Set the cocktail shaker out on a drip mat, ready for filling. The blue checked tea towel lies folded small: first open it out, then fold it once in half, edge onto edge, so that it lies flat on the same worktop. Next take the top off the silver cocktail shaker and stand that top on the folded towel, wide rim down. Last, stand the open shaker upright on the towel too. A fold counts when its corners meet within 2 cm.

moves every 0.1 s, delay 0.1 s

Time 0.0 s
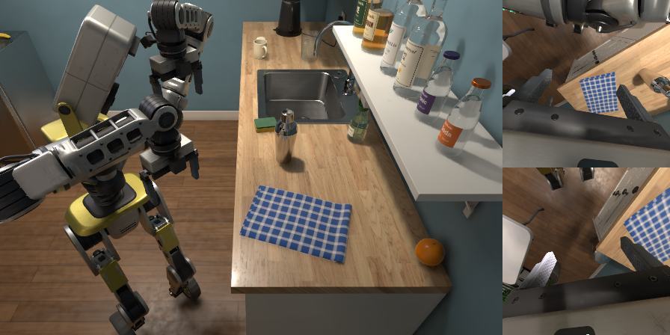C543 R458647390500600500571500571110e401604347 L458617443500600500570500571110e463591509

hold
L507505503500496498500
L517513509501491494500
L528521515502485490500
L536527520503480486500
L540530522504478484500
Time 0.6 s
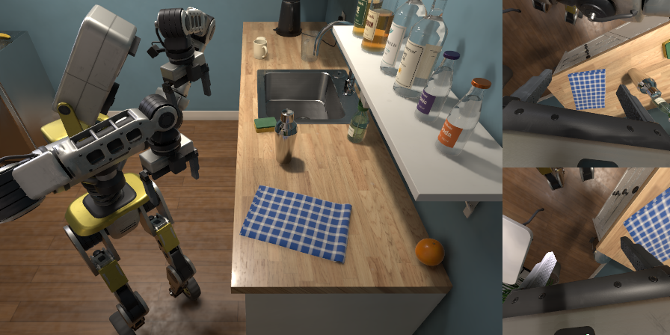C543 R458647390500600500571500571110e401604347 L468626449513599504554490584110e465596515

L541531523504478484500e501515515
L542531523503477484500e493511515
L541530524503477484500e490508512
L540529525503477484500e487502508
L540530525504477484500e491498504
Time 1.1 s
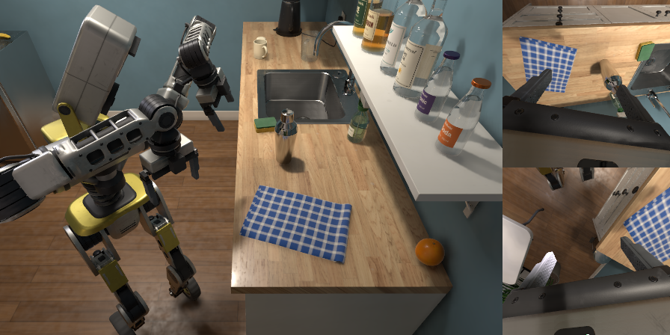C543 R458647390500600500571500571110e401604347 L492644463537590523505474596110e462601521

L540530525504477483500e498497499
L540529524504477483500e505497495
L540529524503477483500e510496491
L539530525503477483500e515494486
L536532524503477483500e521495482
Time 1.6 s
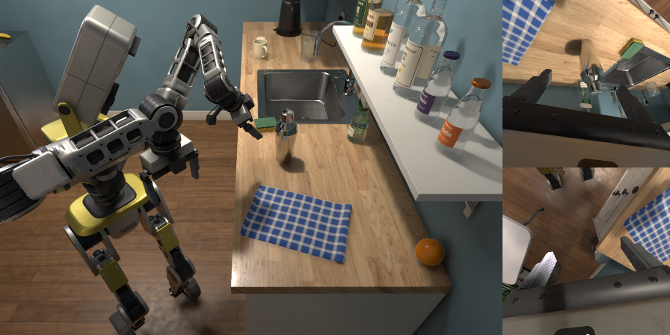C543 R458647390500600500571500571110e401604347 L511658475547577544462473588110e466599518

L533535523503478481500
L527540520501480479500
L521544518499483477500
L514540514499487479500
L510532510499490483500
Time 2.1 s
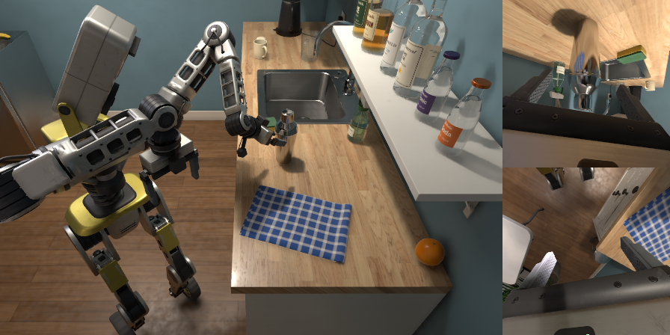C543 R458647390500600500571500571110e401604347 L524679485553558562428492569110e483604507

L506520506499494489500
L502509503
hold
hold
L501501501
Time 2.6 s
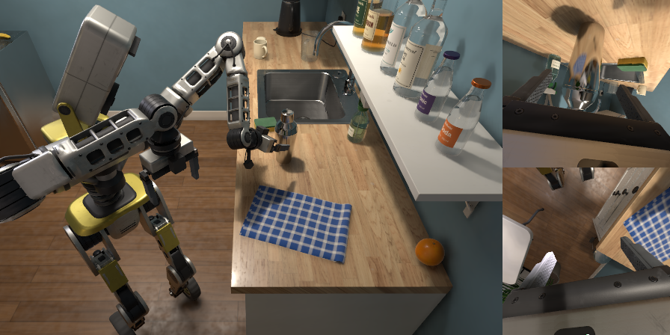C543 R458647390500600500571500571110e401604347 L525684486555553564424500565110e488608505

L506504507
L512508513
L516512517
L517513519
L518513520
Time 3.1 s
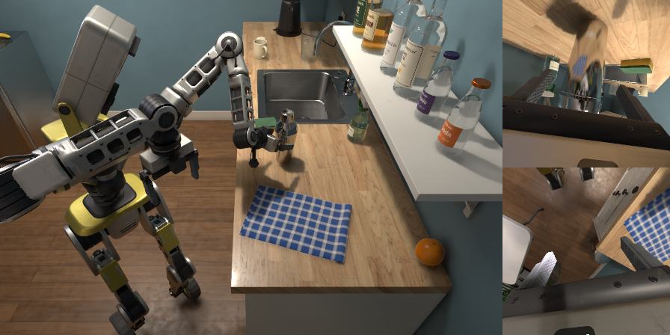C543 R458647390500600500571500571110e401604347 L532690494555553565424500565110e487609507

L518513520
L516512517
L512509514500500500460
L507505508500500500460
L502502503500500500464
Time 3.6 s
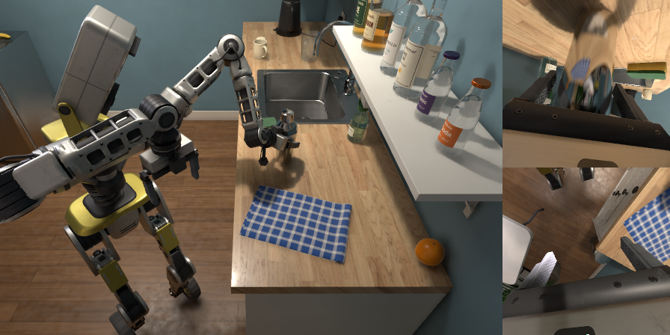C543 R458647390500600500571500571110e401604347 L539694502555553565424500565079e487611509

hold
hold
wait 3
L500489500
L500477502
L502469509
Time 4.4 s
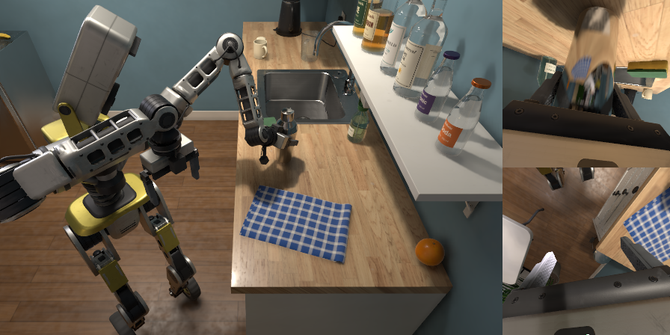C543 R459647390500600500571500571110e401604347 L539690502555554564424500565079e485607508

L503470519
L507480531
R501501501500502500470 L508492541
R508507506504510499500 L509498545
R517514511508519497500 L509499546
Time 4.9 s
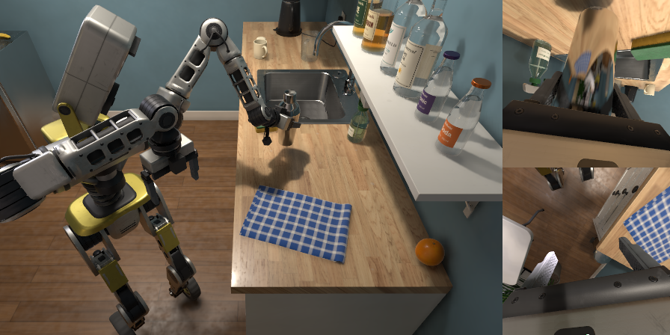C543 R461649391501600504577497564080e402605347 L543682521555553564424500565079e473598511

R525521515512528496500 L509499545
R530524518515534495500 L509499545
R533526520516537495500 L508499545
R534526520516538494500e507509500 L508501542
R534526520516538494500e506506502 L506506532
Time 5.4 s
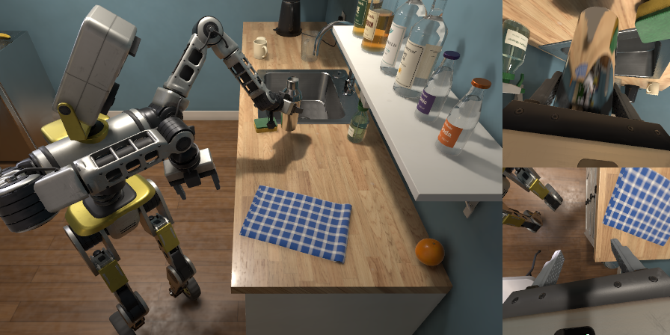C543 R475661400517596523598481509080e407611347 L547682543555553564424500565079e469599515

R534525518516538494500 L504512521
R534525518516538494500 L502517510
R534525517517538494500 L501519504
R534525517517538494500 L500520500
R532524515515535495500 L499517500
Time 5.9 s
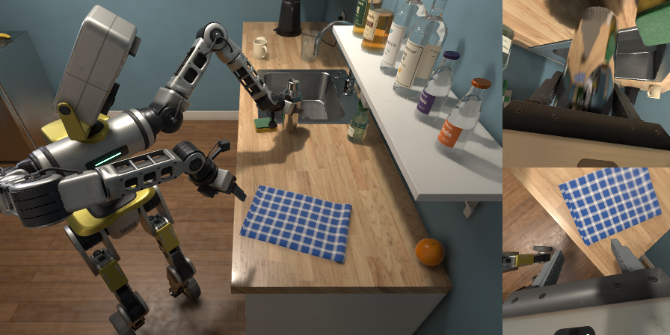C543 R495675411547584528572482433080e412612352 L548692549555553565424500565079e473606518

R520515510509522496500e511501515 L500510500
R507505504503509498500e506514496 L500503500
R500499499501502499500e504525485
Re504530484 L499499499500501500500
R500500500e505532486
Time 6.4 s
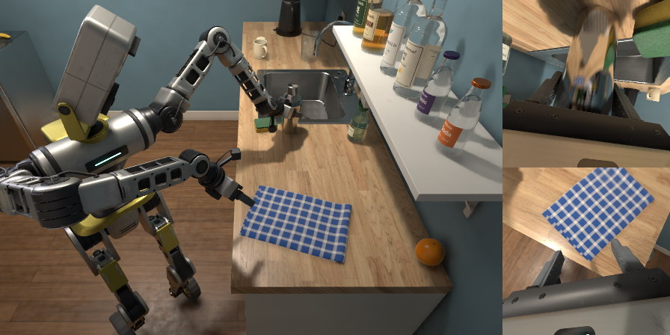C543 R499678412552581526562484423080e416621352 L548694549555553564424500565079e474607519

Re505533489
Re505534492
R503503500501503500500e506535496 L500500499501500500531
R515511505507517498500e510525507
R525521510513530496500e513519516 L498499498500500500500
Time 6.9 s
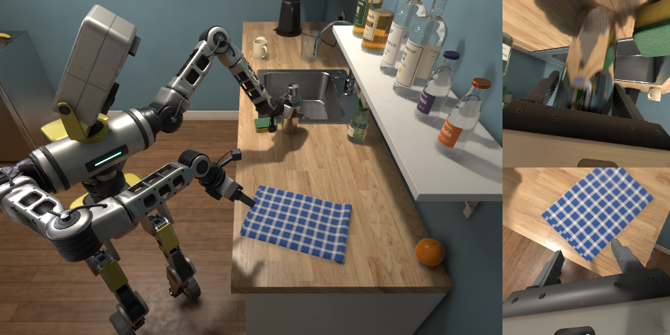C543 R501680413556580523554487417080e420637349 L548694549555553564424499565110e474607519

R526525512514533495500 L491496491
R522525509512528495500 L484491482
R518526507507516497500 L478487474
R515529506 L477485470499500500460
R512532504 L480483466497501503460
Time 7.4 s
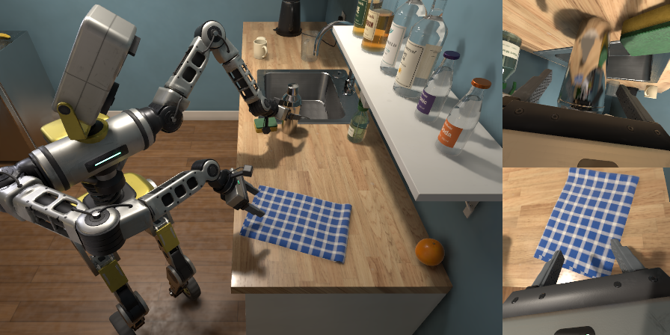C543 R513696418567573512518500402080e426647359 L539688537555554563425500566092e469601517

R509532503 L484482461494503506460
R507529501 L489480456491506510483e474483497
R506524501 L493480453488507512500e471495510
R503514501 L495479453487508513500e474506519
L496480455488508513500e483515522
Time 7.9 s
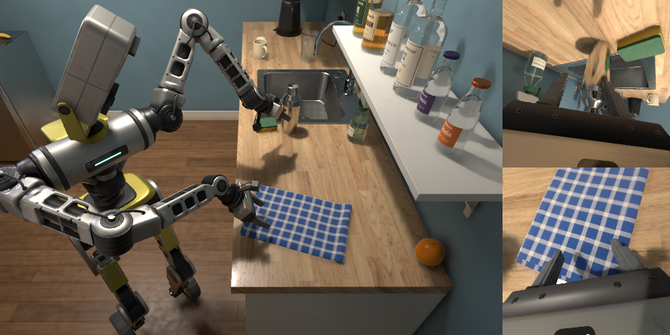C543 R516708419567573512518500402080e427655364 L534677513549574546432499574060e457595518

L497483462490507511500e493518520
L498488472492505508500e499517515
L499494485e501510508
hold
hold
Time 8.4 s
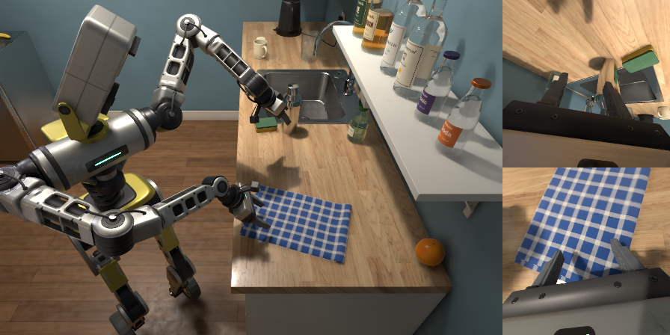C543 R516707419567573512518500402080e427655363 L533673504545582536437500578060e455601525

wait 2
R500501500
R500503500
R500505500
R500506500
R500506500
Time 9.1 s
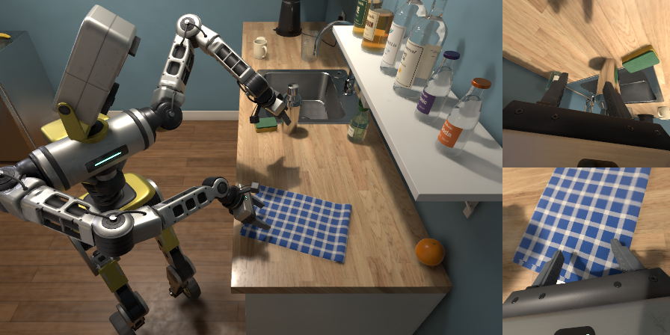C543 R516709418567573512518500402080e427656364 L533673504545582536437500578060e455601525

R500506500
R500506500
R500506500
R500506500
R500506500
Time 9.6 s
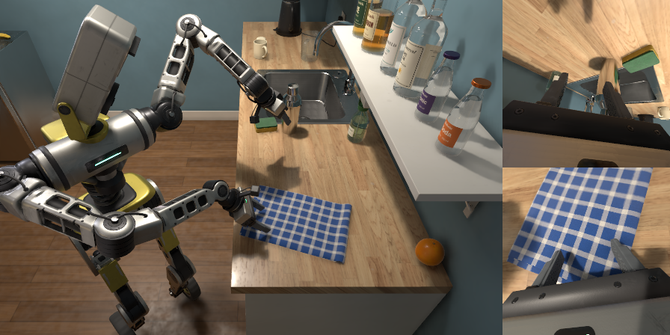C543 R516712418567573512518500402080e427658364 L533673504545582536437500578060e455601525

R500506500
R500506500
R500506500
R500506500
R500507500 L500500500
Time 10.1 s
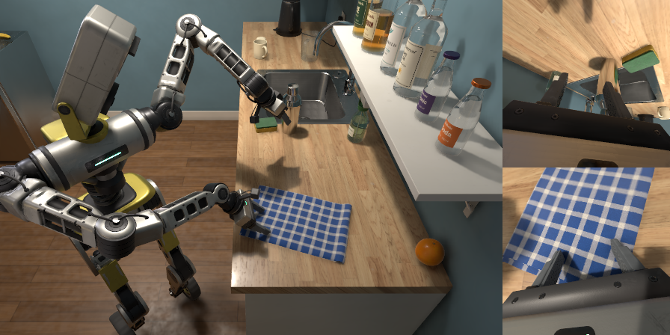C543 R516715419567573512518500402080e427659365 L533673504545582536437500578060e455601525

R500500500
hold
hold
hold
hold
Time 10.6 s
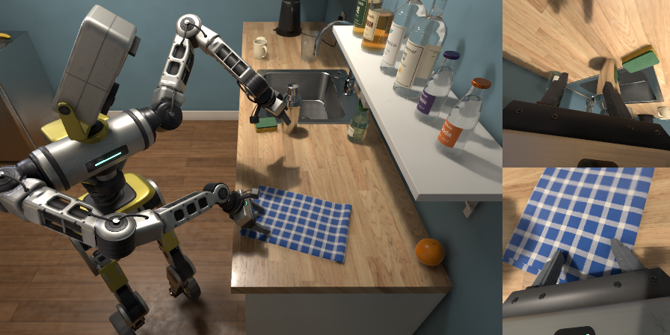C543 R516714419567573512518500402080e427659365 L533673504545582536437500578060e455601525

hold
R500501500
R500502499
hold
R500503500
R500503498
R500503492500497500500
R500503486500494501500
R500503480499493501500
R501503478499492501500
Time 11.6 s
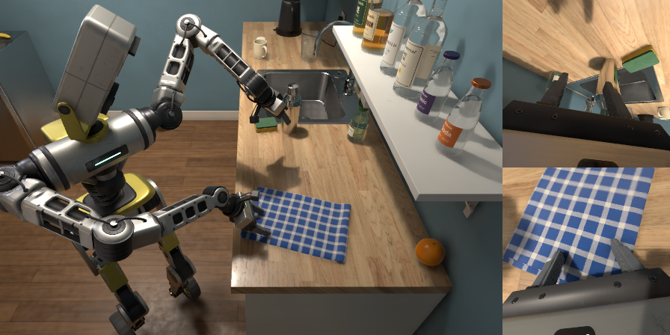C543 R516714415566573516524500403080e425659360 L533673504545582536437500578060e455601525

R501503476500490501500
R502503473500490500500
R504503472500489500500
R505503472499488501500
R506503471499488501500
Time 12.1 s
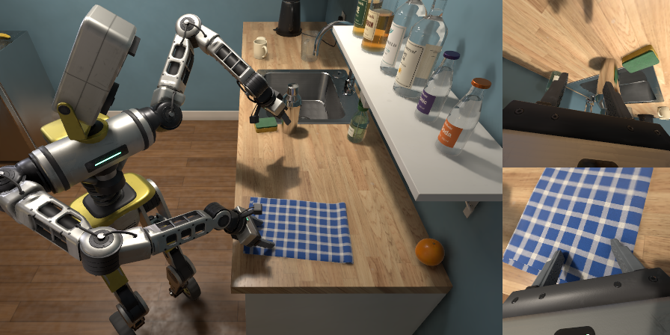C543 R517714403562573529541500409080e421660353 L533673504545582536437500578060e455601525

R507503472500489501500
R508503473500489500500
R508503476499489500500
R508503478499490500500
R508503481500492500500
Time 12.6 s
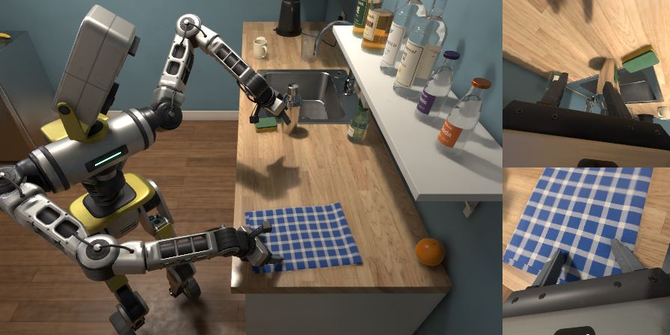C543 R521714389555573541561500420080e421665355 L533673504545582536437500578060e455601525

R507503484500493501500
R506503487499494501500
R503504493499497500500
hold
hold
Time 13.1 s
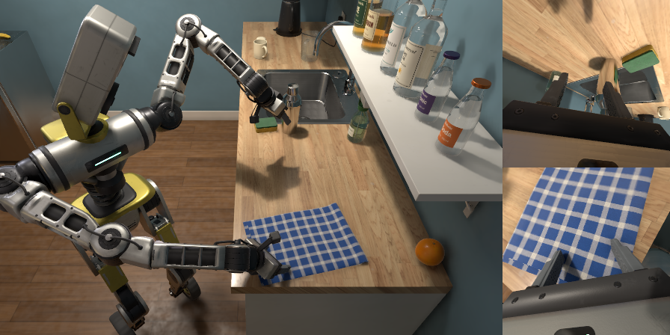C543 R524714385551573546567500426080e424664361 L533673504545582536437500578060e455601525

hold
R500494499
R499485501499501501490
R495483512498507503490
R489489524497513505472
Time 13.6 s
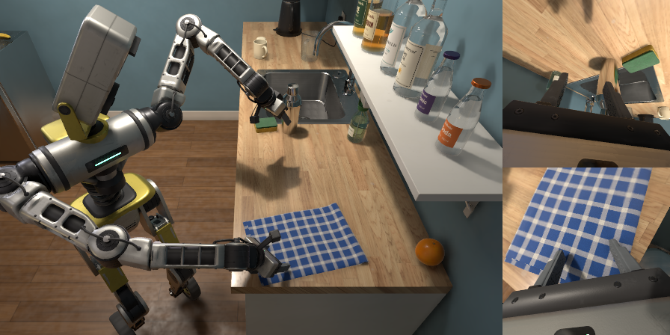C543 R523710386551575543564500423070e423662357 L533673504545582536437500578060e455601525

R484495532497516507500
R482498535497517507500
R481499536497518508500
R481499536497519508500
R482501534496518507500
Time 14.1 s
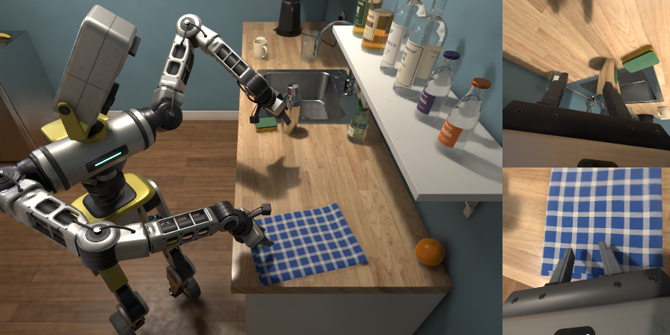C543 R514709402552582524540501408042e424649357 L533673504545582536437500578060e455601525

R484504530496517507500
R489510519498511505500
R495515509
R499511502
R500504500
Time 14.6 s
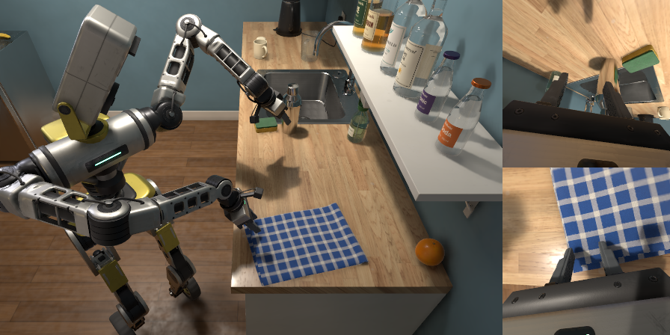C543 R509713413548587510522499402042e428647364 L533673504545582536437500578060e455601525

hold
hold
R500501500
R500507501
R500512502
R500511501
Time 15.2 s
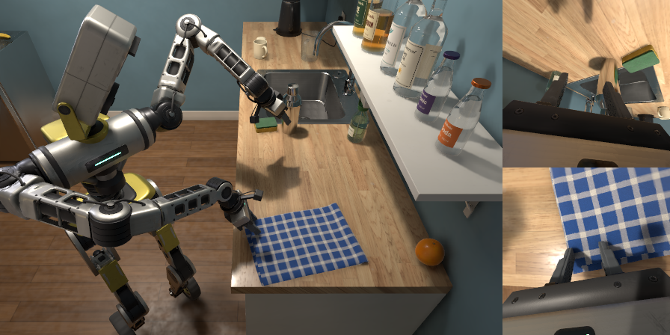C543 R509715413549587510521499402042e428648364 L533672504545582536437500578060e455601525

R499509501
R499507501
R500506501
R500505501
R499504501500500501490
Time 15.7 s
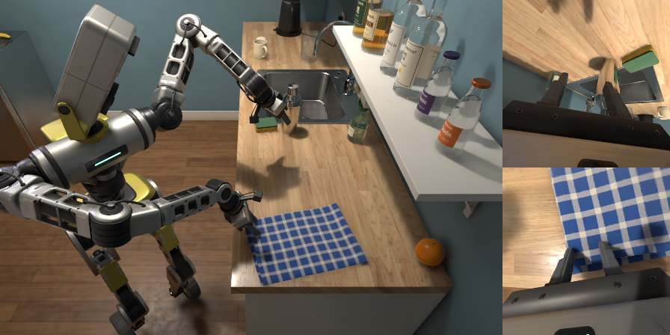C543 R509715413549587510522500402042e428648364 L533673504545582536437500578060e455601525

hold
R500504499500500501497
R500504499
R500504499499500500490
hold
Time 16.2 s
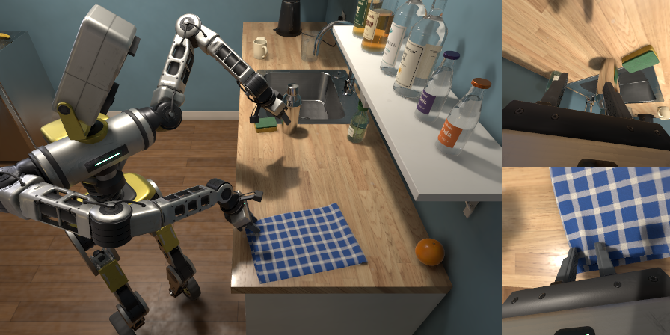C543 R509715414549587511522500402020e428648364 L533673504545582536437500578060e455601525

R500504498500500501490
R500504498500500501500
R500504498500500501497
R500504497
R500504497499500501497
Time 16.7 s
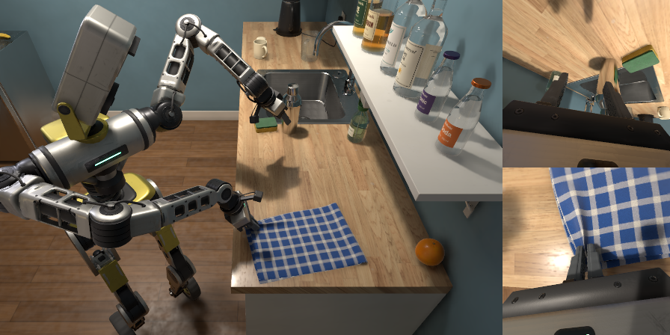C543 R509715413549587511522500402006e428648364 L533673504545582536437500578060e455601525

R500504498
R500504499500500500505
R500504498
hold
hold
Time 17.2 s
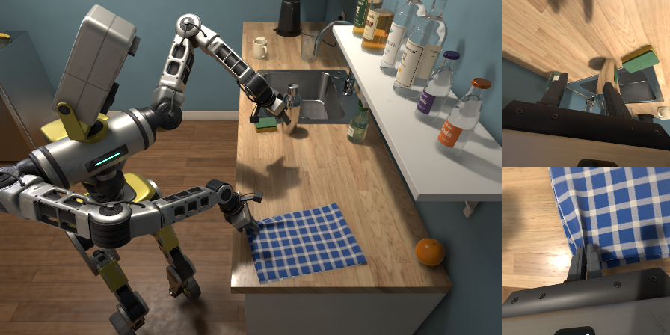C543 R509715413549586511522500402005e427648364 L533673504545582536437500578060e455601525

hold
hold
R500504498499501501495
hold
R500504499
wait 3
R500498499500499501500
R501493498500499500500
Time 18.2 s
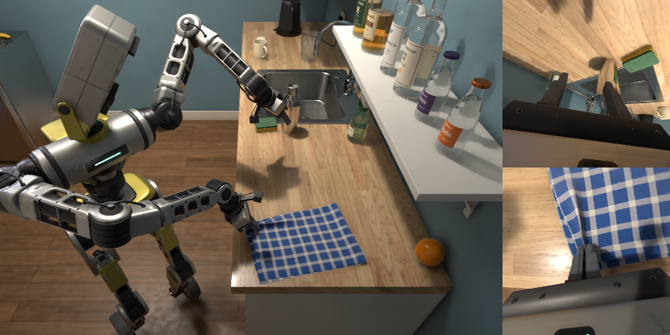C543 R509714413548587511522500402002e427648364 L533673504545582536437500578060e455601525

R505488496501500496500
R510485493502500492500
R520482486504500485500
R529482479505500479500
R534489476505500480500
